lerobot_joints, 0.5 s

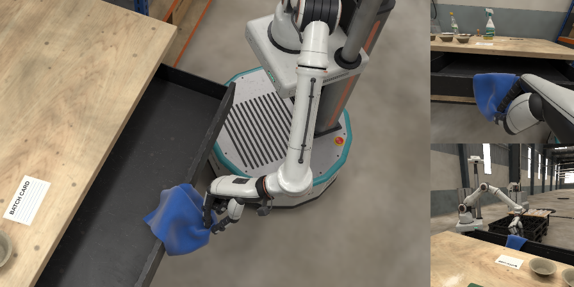R joints -60 45 84 -76 72 143, 568 501 821, 44 26 -86, 51 -86 0, 0, tips 23 51 176, 23 76 178, 9 62 95, -14 60 84, -31 57 76. Torso joints 455. Camera 853 975 2239, -24 -43 -87, -92 40 6
{"j1.pos": -60.0, "j2.pos": 45.4, "j3.pos": 83.8, "j4.pos": -75.7, "j5.pos": 72.3, "j6.pos": 142.8, "grip.pos": 0, "thumb_x.pos": 23.4, "thumb_y.pos": 51.5, "thumb_z.pos": 175.9, "index_x.pos": 23.4, "index_y.pos": 76.5, "index_z.pos": 178.2, "middle_x.pos": 9.4, "middle_y.pos": 62.4, "middle_z.pos": 95.5, "ring_x.pos": -14.0, "ring_y.pos": 59.7, "ring_z.pos": 84.2, "little_x.pos": -30.6, "little_y.pos": 57.4, "little_z.pos": 75.6, "t1.pos": 455.0}

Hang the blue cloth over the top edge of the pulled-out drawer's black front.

{"j1.pos": -60.0, "j2.pos": 45.4, "j3.pos": 83.8, "j4.pos": -75.7, "j5.pos": 72.3, "j6.pos": 142.8, "grip.pos": 17, "thumb_x.pos": 21.4, "thumb_y.pos": 35.3, "thumb_z.pos": 176.3, "index_x.pos": 21.4, "index_y.pos": 97.5, "index_z.pos": 177.8, "middle_x.pos": 8.7, "middle_y.pos": 62.4, "middle_z.pos": 104.0, "ring_x.pos": -14.0, "ring_y.pos": 58.6, "ring_z.pos": 92.7, "little_x.pos": -29.5, "little_y.pos": 55.0, "little_z.pos": 84.8, "t1.pos": 455.0}
